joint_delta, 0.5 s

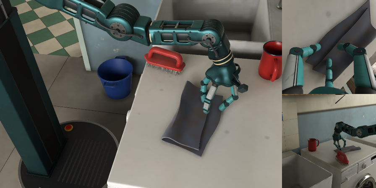R joints 6 61 37 -4 -69 161, 679 -107 27, -20 -25 -95, -96 -13 23, 53, tips 0 -35 152, 30 17 152, -30 17 153. Torso joints 615. Camera 672 -850 807, -20 68 -70, 97 22 -7

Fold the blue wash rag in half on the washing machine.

R499497498500505501499t500500501i500500500m500501500
